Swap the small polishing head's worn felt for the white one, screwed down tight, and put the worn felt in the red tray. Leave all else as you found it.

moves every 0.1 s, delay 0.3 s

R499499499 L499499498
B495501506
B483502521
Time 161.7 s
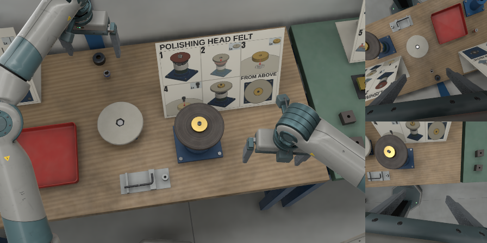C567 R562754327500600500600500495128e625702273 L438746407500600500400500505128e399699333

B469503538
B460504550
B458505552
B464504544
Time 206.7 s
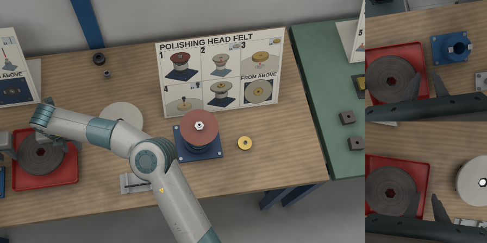C567 R409815356502600501599498513035e485733321 L356815347498600500401498486035e326740268

R493517500 L508517504
R493519501 L508518505
R493517501 L508516504
R493514499 L508513503
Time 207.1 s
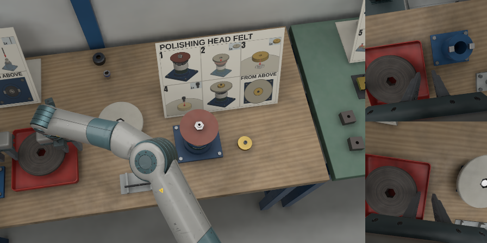C567 R409817356502600501599498513035e485734322 L355817348498600499401498486035e326741269

R494511498 L509510502
R494508497 L509507501
L509504501
R494502496
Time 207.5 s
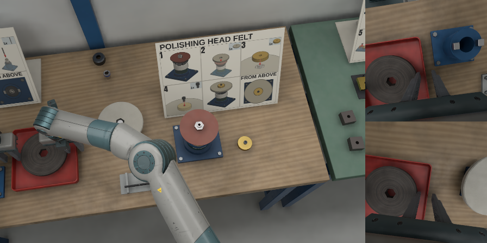C567 R409824358502600501599498513035e484738322 L355824349498600499401498486035e326743270

hold
R494499496
hold
hold
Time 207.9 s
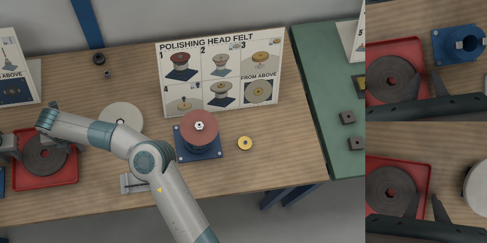C567 R409826358502600501599498513035e484740322 L355825349498600499401498486035e327744271

R497498497 L505498499
R501498497 L502498499
R503498497 L499498499
R505498498 L498498499
R505498499 L498498499
R505497500 L498497498
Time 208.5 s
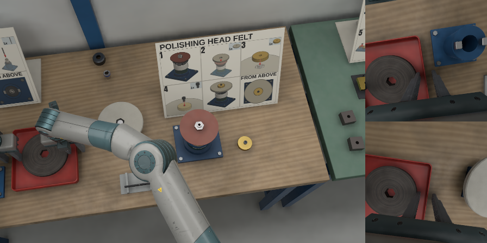C567 R409826358502600501599498513037e485739323 L355825349499600499401499486037e326744270

R503488500 L499487498
R503475500 L500475499
R508459501 L501459500
R517450503 L504450501e506478502
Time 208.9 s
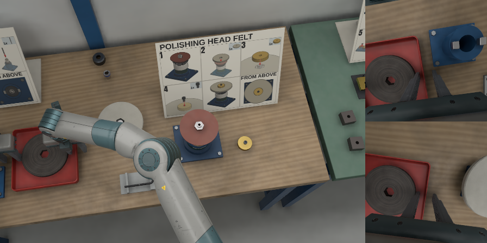C567 R410825357500600501599500514040e487738324 L354825349500600500401500486039e326745270

R529451509500499500500 L518450505500499500500
R540460515500497500500e531476505 L534459510500498500500
R551474522499496500500 L549473515500496500500
R559485525499496500500 L559485517500496500500
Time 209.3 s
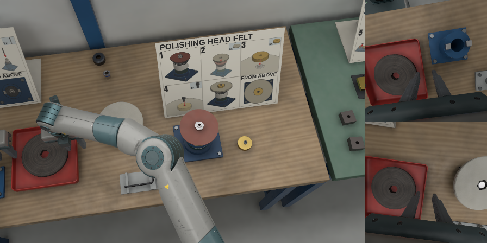C567 R412814358500600501599500514040e490732324 L353814349501600500401501486039e326740269

R563494527499496500500 L564493519500496500500
R564497527500496500500 L566497519500496500500e536493538
R564498527500496499500 L566499518500496500500e539493538
R564499527500496499500 L566499518500496500500e541494537
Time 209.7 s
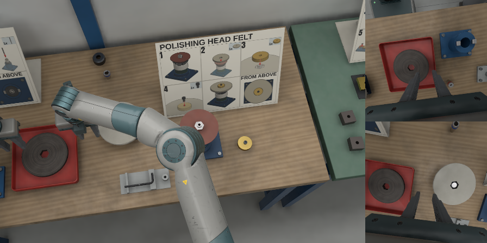C567 R428804365499600501598501517040e504724326 L368803354501600500402501483039e333734276

R564499527500496499500 L565499518500496500500e544496537
R563500527500497500500 L565500519500496500500
R560503526500497500500e538507503 L562503518500496499500
R554507523500497500500e531509503 L557507516501497499500
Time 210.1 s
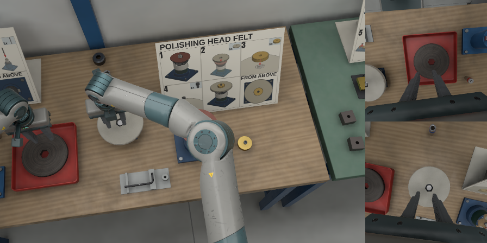C567 R449803375500600501597500522040e522724330 L390803361500600500402500478039e345731289

R540512516500497500500 L542512511501498500500
R525515509 L525515506
R511511504 L511511503501499500500
R504506501
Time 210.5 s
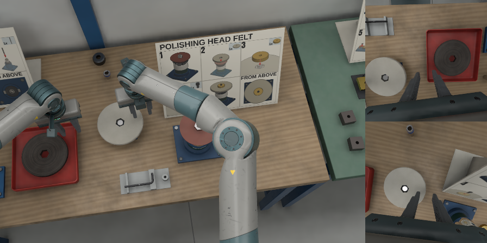C567 R470804384499600500597501526040e537725331 L411804368500600499404500473039e360730300

L501501499
hold
hold
hold
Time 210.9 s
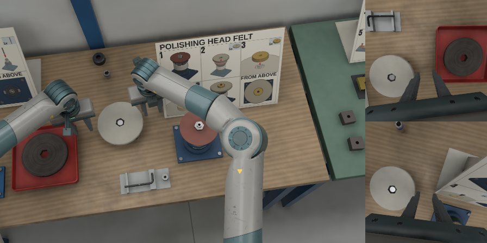C567 R476808387499600500596501528040e541728332 L418808370500600500404500472039e365732303

L500499499
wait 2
L501499499
R501499499
hold
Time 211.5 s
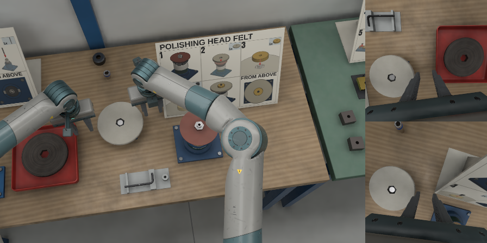C567 R476809387499600500596501528040e541728332 L418808370500600500404500472039e365732303

hold
R501506498 L501506500
R501514498500500499500 L502514500
R501518498 L503519500499500500500
R499517499 L503518501
R497511498 L505511501
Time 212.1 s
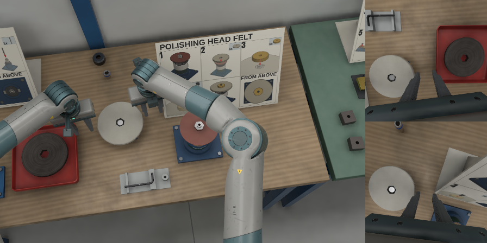C567 R476810387499600500596500528040e541728332 L418809370500600500404500472039e365732303

R495505497 L507505501
R493501496 L509500501
R492499496 L509499501
R492499496 L509499501
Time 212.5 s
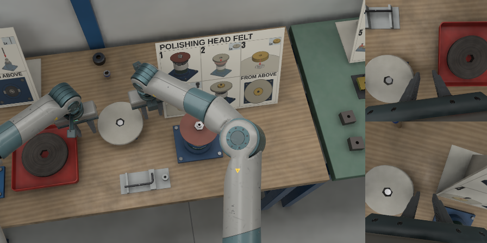C567 R476815387500600500596500528040e541731333 L419815371500600499404500472039e366736305

R493499497 L508499501
R492499497 L508499501
R493498497500499501500 L507498501
R494493497 L507493501
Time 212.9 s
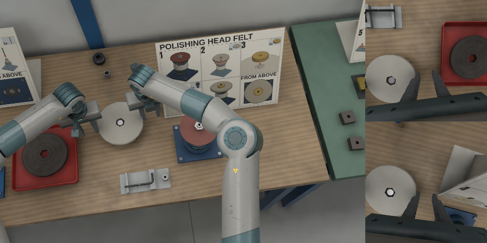C567 R474815386501600500596499528038e539731333 L421815371500600499404499472037e368736306

R495488497 L506488500
R495484497 L505484499
R496485497 L505485499
R496489497 L504490499
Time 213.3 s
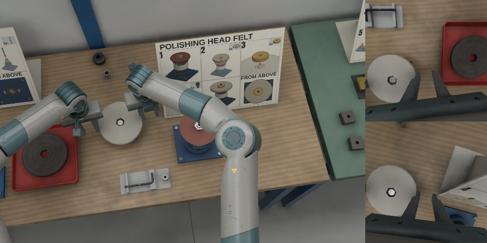C567 R473815386501600500596499528037e538731333 L422815372499600499404499472037e369736307

hold
hold
hold
hold
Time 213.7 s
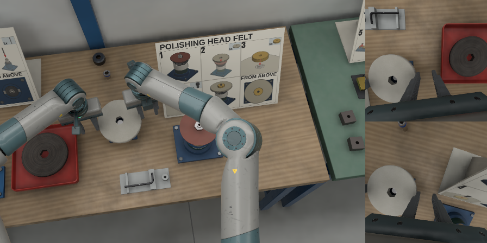C567 R473811386501600501596499528038e538729332 L423811372499600499404499472038e370734306

R499490496500501501500 L504489499
R501480496500502501500 L506480500501502499500e506490500
R503468495500503501500 L508468500501503499500
R506460493500503501500e503480493 L510459500500504499500
R510451491500504501500e506475491 L513451500500504499500
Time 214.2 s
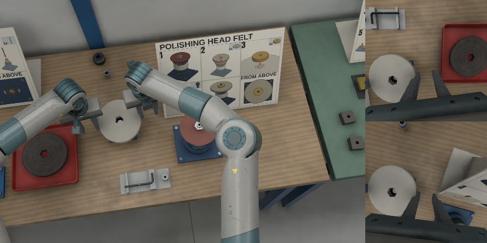C567 R473810386501600501596499528038e538729332 L423810372499600499404499472038e370734306

R515446490500505501500e511473489 L518446500500505499500
R522447489499506501500e518474487 L525447499500506500500
R530453487499506501500 L532453497500507500500
R538465485499506501500 L540464496500507499500
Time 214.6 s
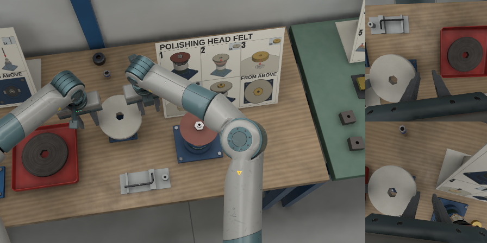C567 R475798384501600501597499525038e541722330 L425798372500600499403500475038e372727305

R544476484500506501500 L547476495500506499500
R550487482500506501500 L553487494501506499500
R555494482499506501500 L559493492501506499500
R559497481499506501500e553499481 L563497491501506499500e545498510
